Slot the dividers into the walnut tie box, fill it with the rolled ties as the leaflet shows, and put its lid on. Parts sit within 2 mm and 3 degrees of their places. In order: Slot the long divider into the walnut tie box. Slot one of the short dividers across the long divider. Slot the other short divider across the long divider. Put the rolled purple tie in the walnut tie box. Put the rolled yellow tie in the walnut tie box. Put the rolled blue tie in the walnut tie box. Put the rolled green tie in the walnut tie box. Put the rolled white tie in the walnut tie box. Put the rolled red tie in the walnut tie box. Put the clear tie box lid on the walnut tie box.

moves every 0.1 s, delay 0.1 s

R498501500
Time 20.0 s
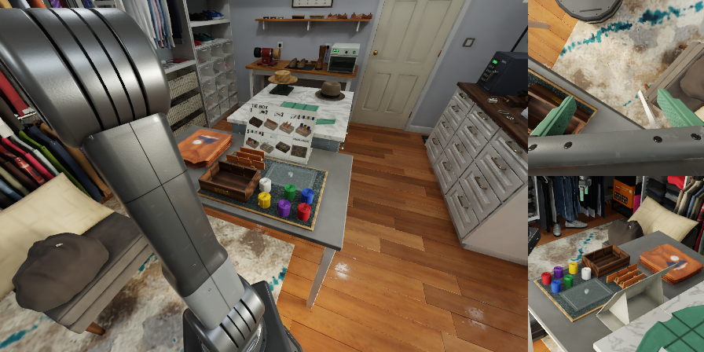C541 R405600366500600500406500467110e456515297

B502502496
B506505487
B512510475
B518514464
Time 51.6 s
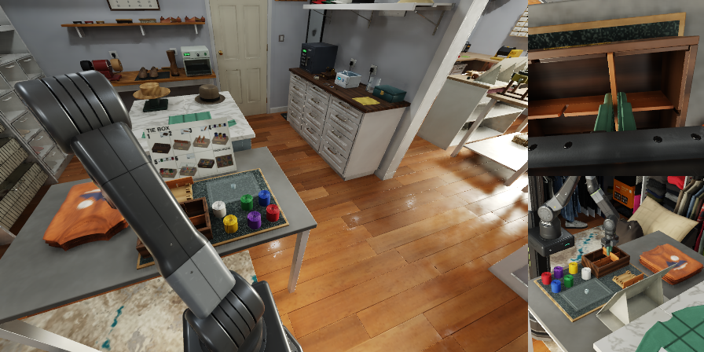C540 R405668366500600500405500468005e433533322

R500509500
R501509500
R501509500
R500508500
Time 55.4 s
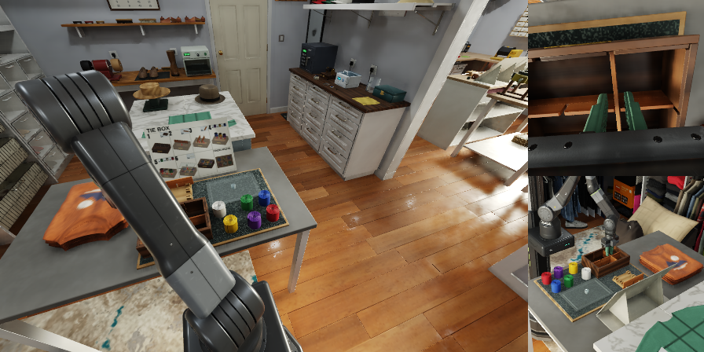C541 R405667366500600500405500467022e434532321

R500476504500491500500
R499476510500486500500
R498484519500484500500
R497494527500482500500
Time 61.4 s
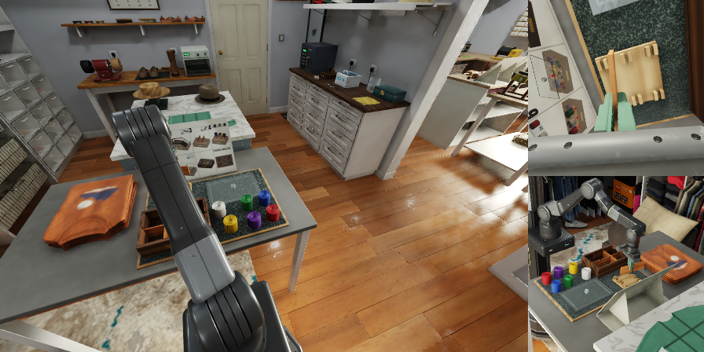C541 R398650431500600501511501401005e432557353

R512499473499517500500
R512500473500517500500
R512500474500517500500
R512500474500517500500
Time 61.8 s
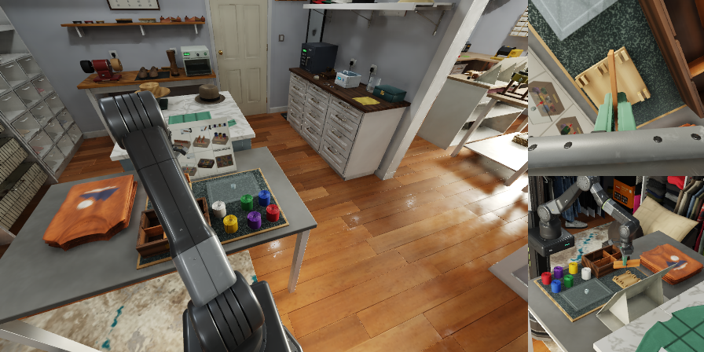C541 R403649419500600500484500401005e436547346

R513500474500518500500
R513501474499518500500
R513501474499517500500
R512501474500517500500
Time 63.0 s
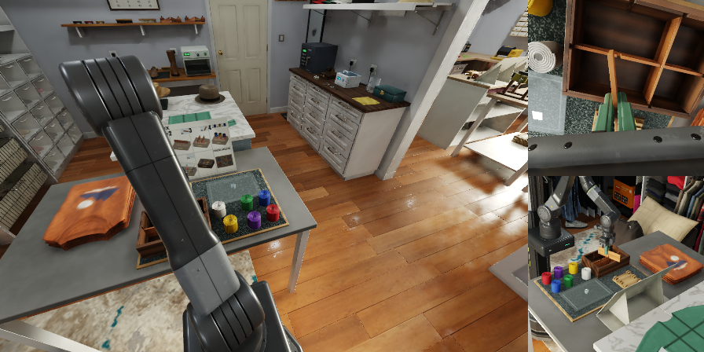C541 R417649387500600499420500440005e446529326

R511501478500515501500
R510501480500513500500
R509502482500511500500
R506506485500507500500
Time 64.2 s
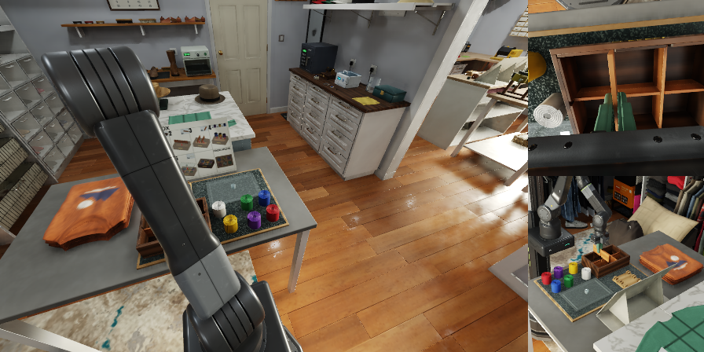C541 R424655372500600500405500467005e448525320

R500505500
hold
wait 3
R501505499
R501507499
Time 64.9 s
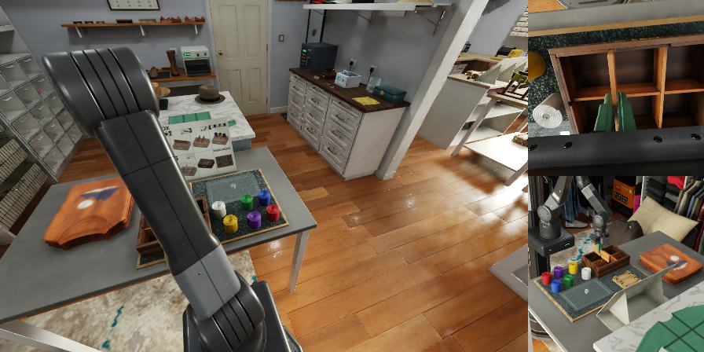C541 R423655372500600500406500467005e448525320

R501507499
hold
hold
R500505500
R499506500
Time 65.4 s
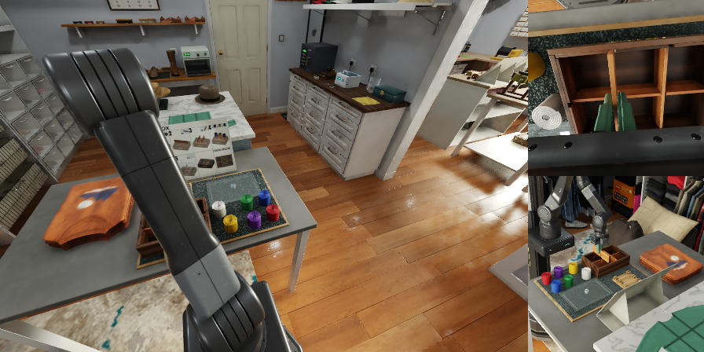C540 R424656372500600500406500467005e448526320

R500507500
hold
R501506499
R501507499
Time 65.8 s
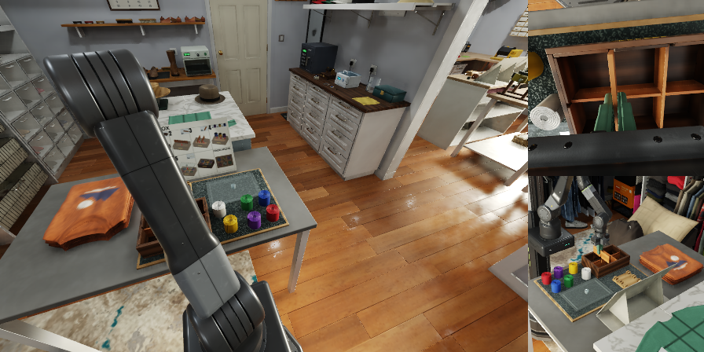C541 R423657372500600500406500467005e447526321

R500507500
R500507500
hold
hold
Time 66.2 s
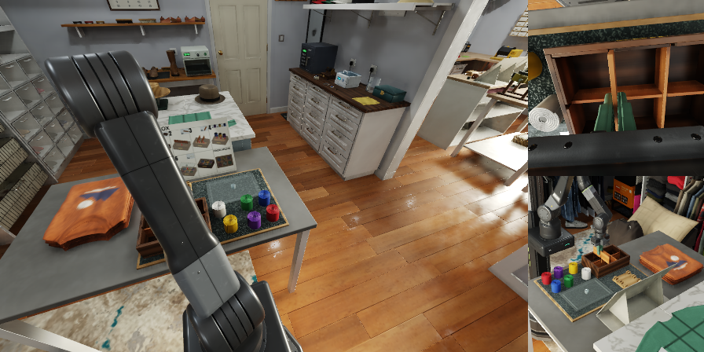C541 R423658372500600500405500467005e446527322

hold
R501505499
R501506499
R500507499
R500508499
R500510499
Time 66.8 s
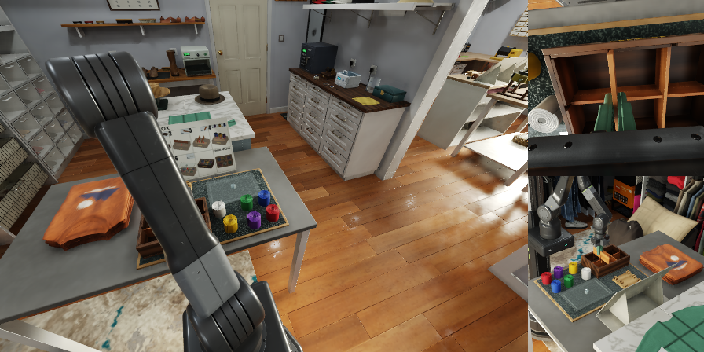C541 R423659372500600500405500467005e446527322

R501511499
R501512499
R500513500
R500514499
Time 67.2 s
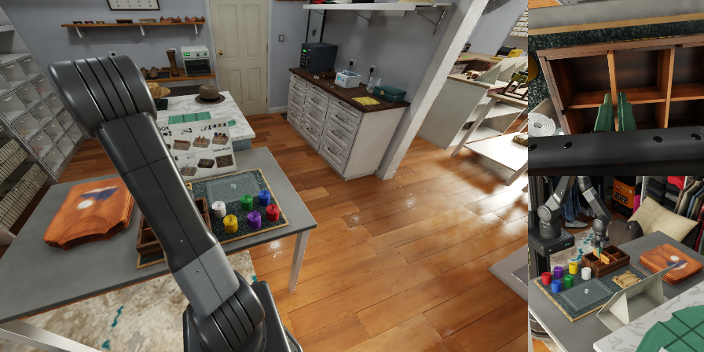C541 R423662372500600500406500467005e445528324

R500514499
R500514499
R500513499
R500513499
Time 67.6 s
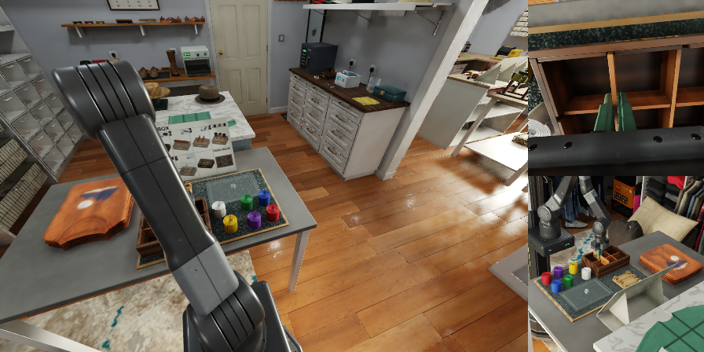C541 R423666372500600500406500467005e442530326

R500512499
R501513499
R501511500
R501510499
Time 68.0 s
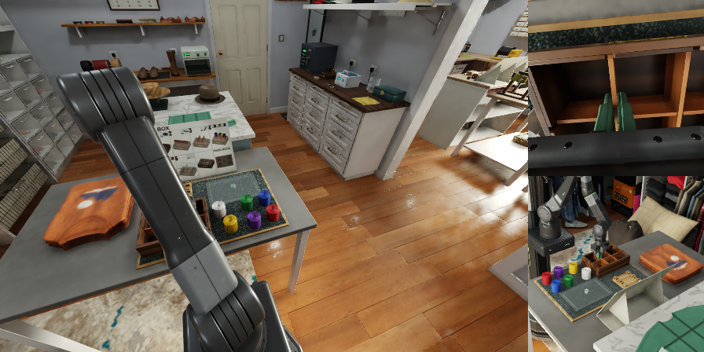C541 R423672372500600499406500467005e440533329

R501507499
R501506499
R501506500
hold
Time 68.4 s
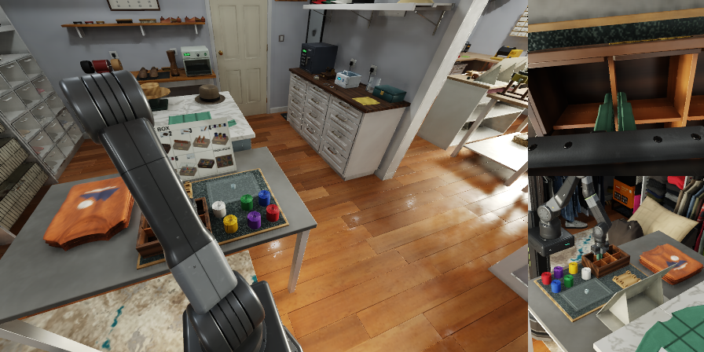C540 R423673372500600500406500467005e438535331

R500507500
hold
hold
R500507500500501501517
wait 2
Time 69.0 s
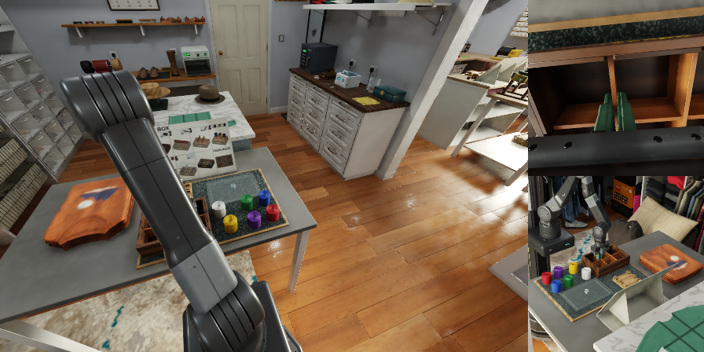C540 R423674372500600500405499468008e438535331

R501506499
hold
hold
hold
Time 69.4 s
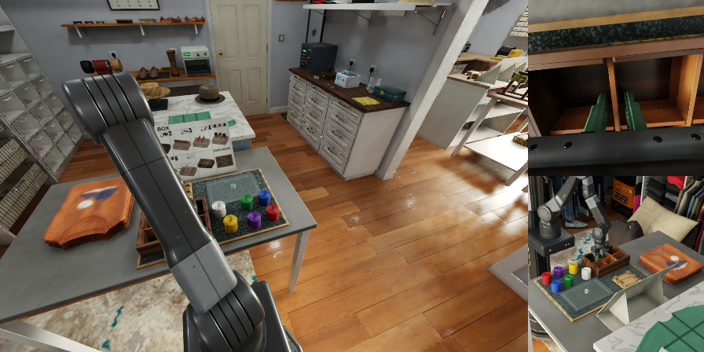C541 R423675372499600499405499468022e438536332

hold
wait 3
R500498500
R500497500
R501498499
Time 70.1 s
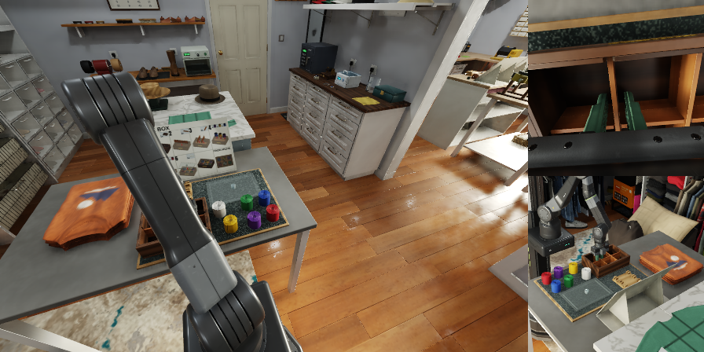C541 R423675372499600500405499468022e438535331

R501500499
hold
hold
R501499499
R501496499
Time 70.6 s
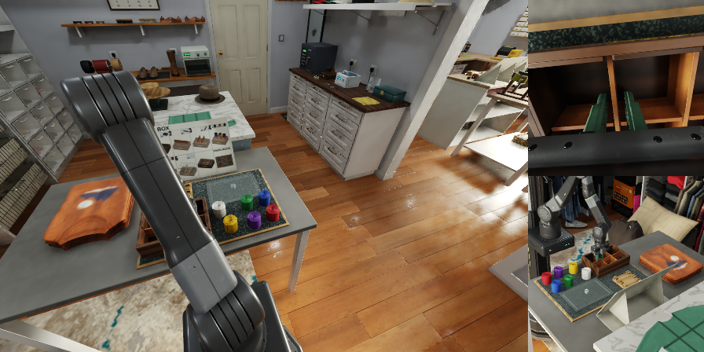C541 R423674372499600500405499468022e438535331

R501492499
R500488500
R501482500
R502478500500499500500
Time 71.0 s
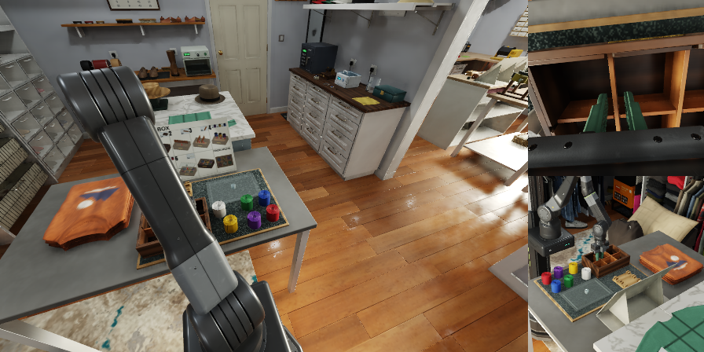C541 R423669372499600500405499468022e440533329

R503474500500498500500
R506472500500496500515
R518475501500491500500
R531482503500487500527
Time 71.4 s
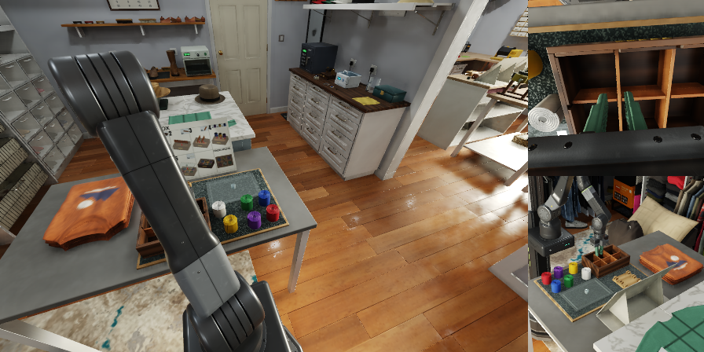C540 R425658372499600500407499463022e447527322

R539492504500486500500
R542501504501486500516
R543505504501485499500
R543504504500485499512
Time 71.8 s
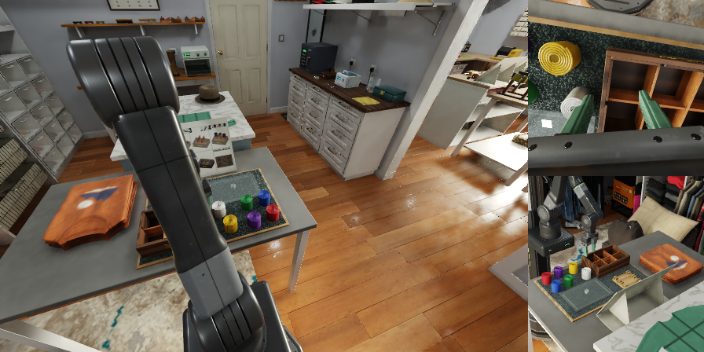C541 R440653374499600500416499446061e457522320

R542505505500486500500
R541506506500486500500
R541506505500485499500
R542505504501485499500
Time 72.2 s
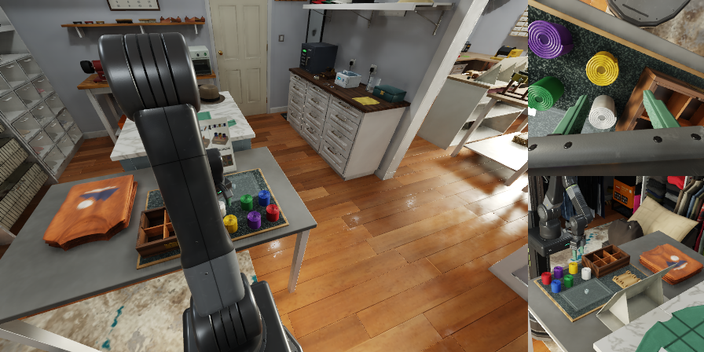C541 R458653377499600500430499429073e465521322

R544505504501485499500
R544505504500486499500
R541508504500488500500
R537511504500490500500
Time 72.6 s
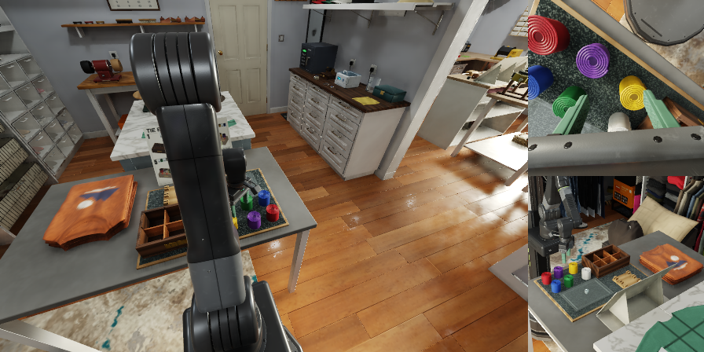C541 R480653379499600500450499414073e473521324

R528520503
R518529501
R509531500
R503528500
